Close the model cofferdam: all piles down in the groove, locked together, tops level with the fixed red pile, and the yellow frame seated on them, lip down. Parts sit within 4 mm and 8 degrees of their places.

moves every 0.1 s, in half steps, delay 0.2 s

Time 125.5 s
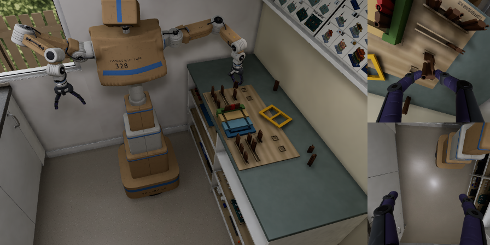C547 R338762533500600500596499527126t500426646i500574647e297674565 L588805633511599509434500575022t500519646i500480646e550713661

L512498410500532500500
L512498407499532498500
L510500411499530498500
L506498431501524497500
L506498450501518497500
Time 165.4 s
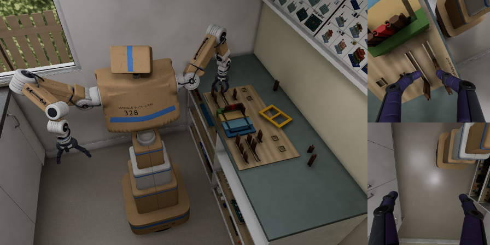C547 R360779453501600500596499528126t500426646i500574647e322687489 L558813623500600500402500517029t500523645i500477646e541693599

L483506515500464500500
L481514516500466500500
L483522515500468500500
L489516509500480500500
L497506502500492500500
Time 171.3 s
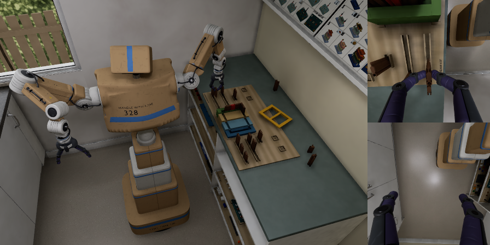C547 R360779454501600500596499528126t500426646i500574647e322687489 L552812627500600501403500477006t500512645i500489646e538694603

L516466484498532501500
L518486483498536501500
L516492484497536499500
L516496484499536498500
L518496483500536500500
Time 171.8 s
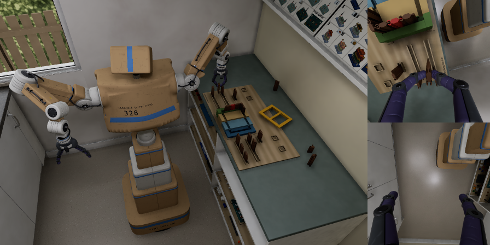C547 R360779453501600500596499528126t500426646i500574647e322688489 L556802623500600500400500506006t500512645i500489646e543686589

L517498481500536500500
L518498483500534500500
L518498483500534500500
L516498484500536500500
L517500481499536498500
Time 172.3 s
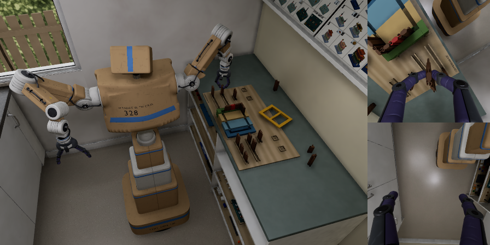C547 R360779453501600500596499528126t500426646i500574647e322688489 L561802619500600500406500534006t500512645i500489646e546686585

L516500484499534498500
L516498484500534500500e518504480
L516498484500536500500
L518498483500536500500
L518498483500536500500
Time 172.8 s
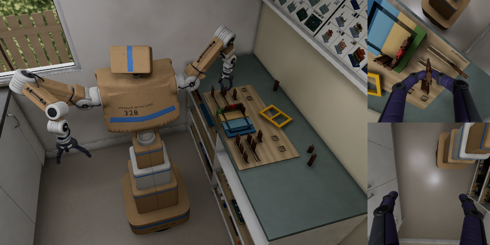C547 R360779453501600500596499528126t500426646i500574647e322687489 L566802615500600500422500563006t500512645i500489646e550687581

L516498484500534500500
L515498482499534498500
L516498484499536498500
L518498483500536500500
L518498483500534500500
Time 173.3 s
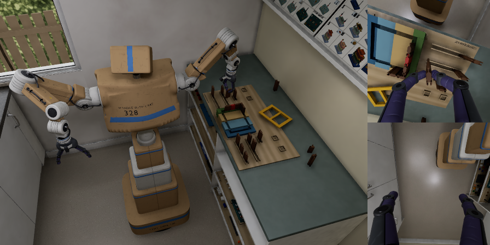C547 R360779453501600500596499528126t500426646i500574647e322687489 L571802610501600500446501584006t500512645i500489646e553687577

L515498482500534500500
L516498484500534500500
L516498484500534500500
L516498484498536501500
L516498484500536500500
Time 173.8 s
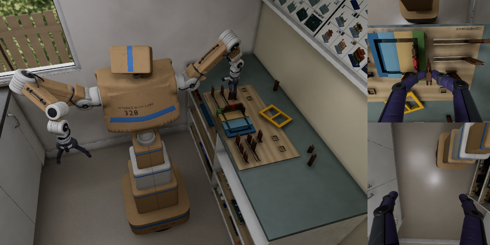C547 R360779453501600500596499528126t500426646i500574647e322687489 L576802605500600500476500597006t500512645i500489646e556688572

L516498484499534498500
L516500484499534498500
L514498485500534500500
L514498485500536500500
L516498484500536500500e511508480
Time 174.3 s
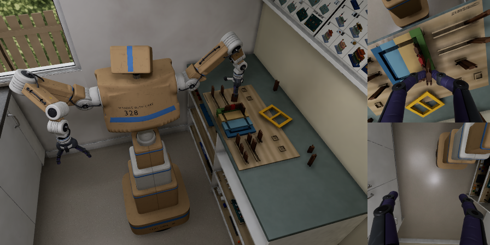C547 R360779453500600500596499528126t500426646i500574647e322687489 L582802600500600500512500599006t500512645i500489646e558689568

L516498484500534500500
L516498484499534498500
L516498484499534498500
L514498485500534500500
L517498485500536500500
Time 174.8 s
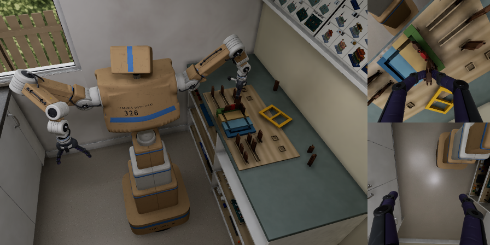C547 R360779453500600500596499528126t500426646i500574647e322687489 L587803595500600500543500590006t500512645i500489646e560691564

L517498485499536498500
L516498484499536498500
L516498484500534500500
L516498484500534500500
L514498485500534500500
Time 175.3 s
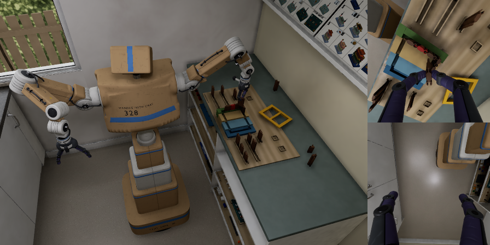C547 R360779453500600500596499528126t500426646i500574647e322687489 L592803591500600500568500573006t500512645i500489646e561692561

L515496486500534500500
L509496492500522500500
hold
hold
hold
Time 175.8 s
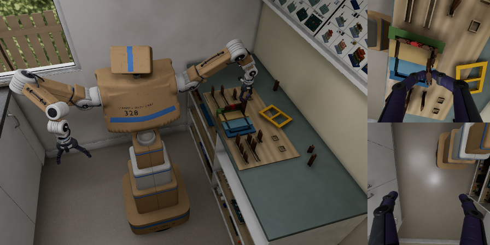C547 R360779453500600500596499528126t500426646i500574647e322687489 L596803587499600500584501554006t500512645i500489646e563693558

hold
hold
L497496502
L495496503
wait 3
L506498494500514500500
L513498487500530500500
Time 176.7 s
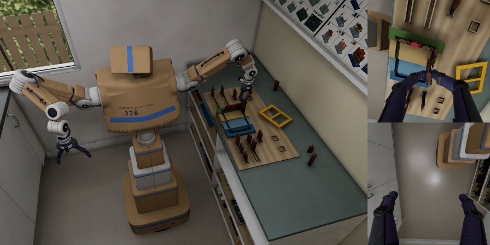C547 R360779453500600500596499528126t500426646i500574647e322687489 L595803587499600500584500554006t500512645i500489646e563693558

L516498484500536500500
L514498485499534498500e507510484
L512498488499528498500
L507498491500518500500
L502496496500510500500
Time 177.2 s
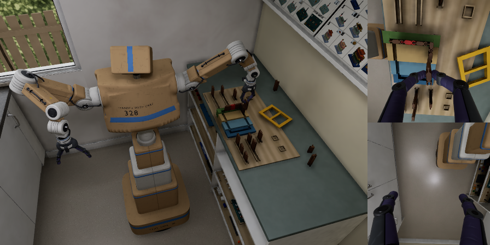C547 R360779453500600500596499528126t500426646i500574647e322688489 L599803583500600500595500531006t500512645i500489646e564695555

hold
hold
hold
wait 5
L496498500497500499500
L496500500495500499500
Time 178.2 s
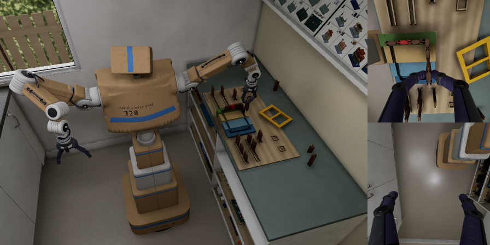C547 R360779453500600500596499528126t500426646i500574647e322688489 L600803582499600500597500525006t500512645i500489646e564695554

hold
hold
hold
hold
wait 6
L497498502502500499500
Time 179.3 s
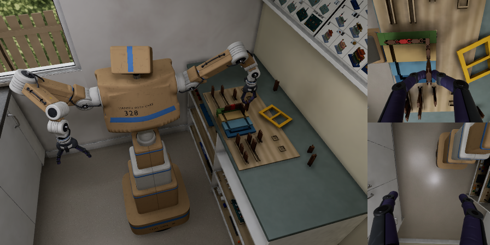C547 R360779453500600500596499528126t500426646i500574647e322687489 L600804582500600498597501525006t500512645i500489646e564695555

hold
L497500499
hold
L498500501
L499500503
L497502502
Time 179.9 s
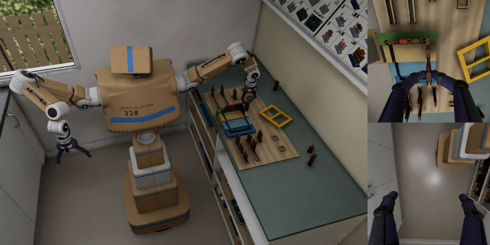C547 R360779453500600501596499528126t500426646i500574647e322688489 L600804582500600499597500525006t500512645i500489646e564695555

L497502502
L498504501
L498506501
L497508502
L497508502
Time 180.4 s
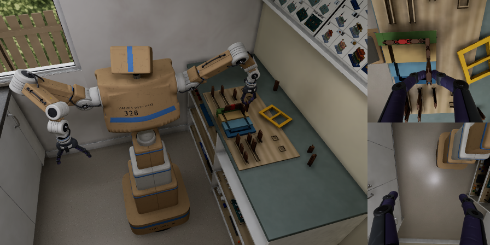C547 R360779453500600500596499528126t500426646i500574647e322688489 L600806582500600499597500525006t500512645i500489646e565696555

L498508501
L498508501
L497508502
L497508502
L497510502
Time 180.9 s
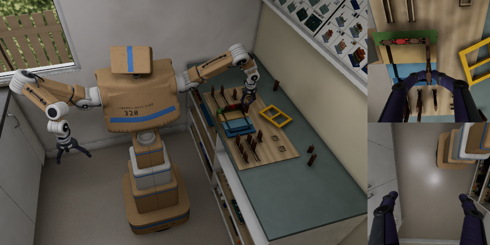C547 R360779453500600500596499528126t500426646i500574647e322688489 L600808582500600499597500525006t500512645i500489646e566698556

L498510501
L498508501500500500500
L498508501
L497508502
L497508502
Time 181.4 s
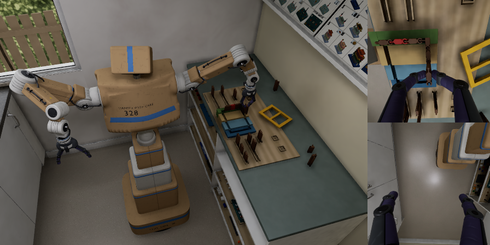C547 R360779453500600500596499528126t500426646i500574647e322688489 L600812582500600499597500525006t500512645i500489646e567700556

L498508501
L498508501
L498508501
L497508502
L497508502
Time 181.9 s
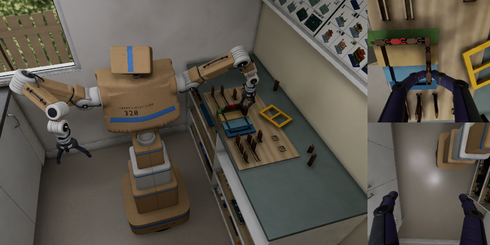C547 R360779453500600500596499528126t500426646i500574647e322688489 L600815582500600499597500525006t500512645i500489646e568702557

L498508501
L498510501
L498510501
L497508502
L497506502
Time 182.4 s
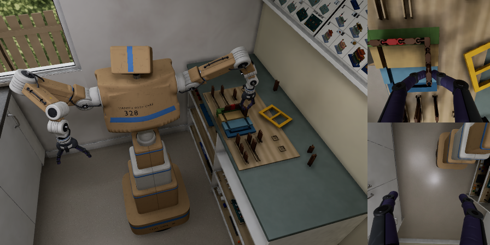C547 R360779453500600500596499528126t500426646i500574647e322688489 L600818582500600499597500525006t500512645i500489646e569704558

L498506501
L499504503
L499504503
L498502501
hold
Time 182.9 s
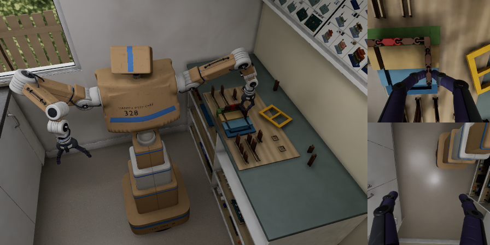C547 R360779453500600500596499528126t500426646i500574647e322688489 L600821582500600499597500525006t500512645i500489646e570706559

L497500502
hold
L498500501
L498496501
hold
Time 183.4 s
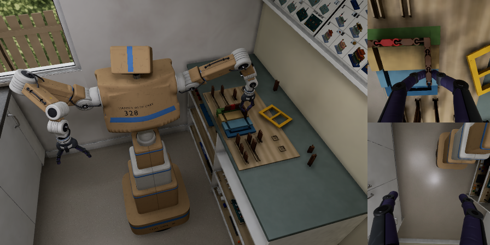C547 R360779453500600500596499528126t500426646i500574647e322687489 L600821582500600499597500525006t500511645i500489646e571707559

L498498501
hold
hold
hold
Lt500490496i500515494
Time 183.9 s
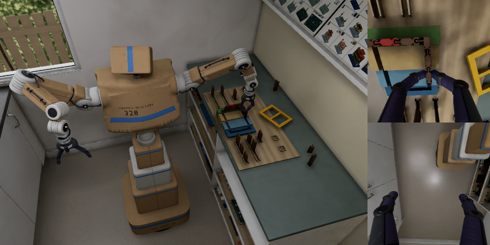C547 R360779453500600500596499528126t500426646i500574647e322688489 L600821582500600499597500525006t500512645i500489646e571707559

Lt500501500i500501500
Lt500502500i500498500
Lt500504500i500496500
Lt500507500i500491500
Lt500508500i500491500
Lt500505500i500494500
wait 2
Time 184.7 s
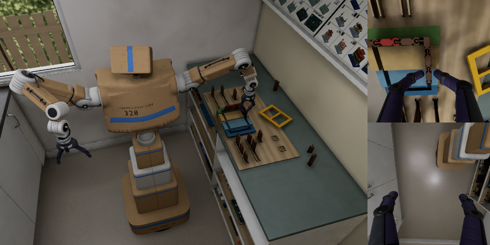C547 R360779453500600500596499528126t500426646i500574647e322688489 L600821582500600499597500525022t500520645i500481646e571707559

Lt500500501
L498492501
L497486499
L496478500
L497470502
L499464503
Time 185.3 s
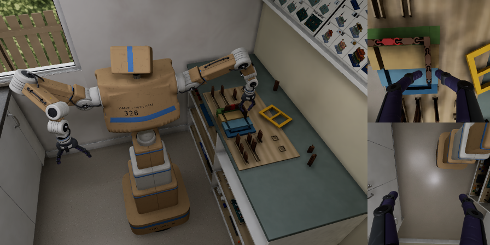C547 R360779453500600500596499528126t500426646i500574647e322688489 L600819582500600499597500525026t500522646i500479646e570705558

L499464503
L497472502
L497486502
L498494501
hold
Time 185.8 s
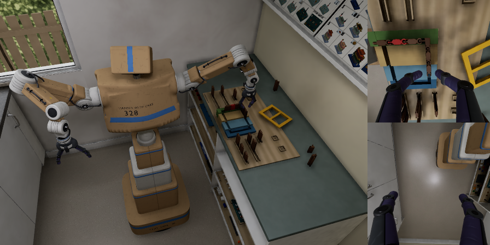C547 R360779453500600500596499528126t500426646i500574647e322687489 L600812582500600499597500525026t500522646i500479646e568701557

hold
L499496482t500502500i500498500
L497496460
L496498438
L498498425
L498498418501500502500
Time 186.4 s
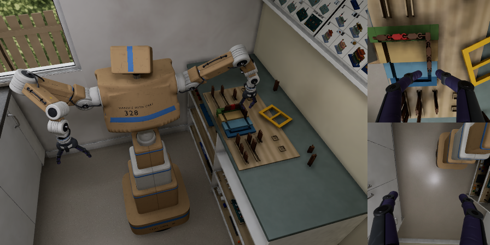C547 R360779453500600500596499528126t500426646i500574647e322687489 L600812578500600499597500525029t500523646i500478646e567699555

L499498415e490492452
L499498415
L497498416
L497496416
L498498418500500500500
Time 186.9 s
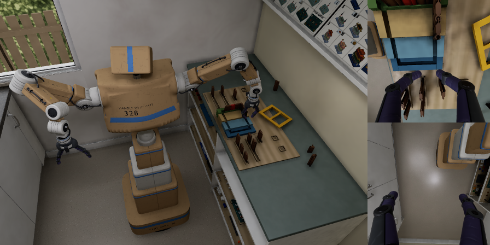C547 R360779453500600500596499528126t500426646i500574647e322688489 L600813554499600500597501525030t500524646i500477646e564697542

L497504420
L498512425e504510486
L498522453e513518506
L499528482
L499518498
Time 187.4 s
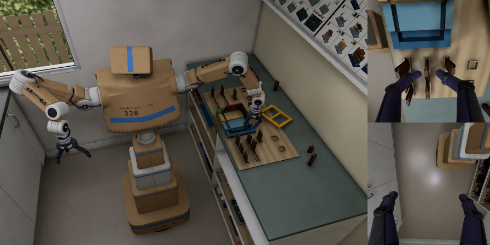C547 R360779453501600501596499528126t500426646i500574647e322688489 L600815532499600500597501525030t500524646i500477646e564699537

L498504501
hold
hold
hold
hold
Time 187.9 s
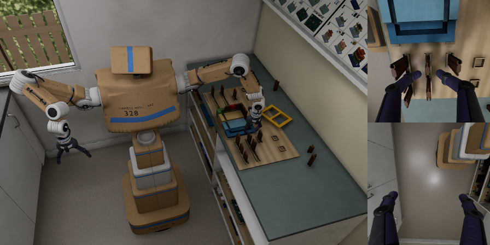C547 R360779453500600500596499528126t500426646i500574647e322688489 L600819532499600500597501525030t500524646i500477646e566701537

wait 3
L498502501
L498508501502500499500
L498514501
L498516501
L498518501
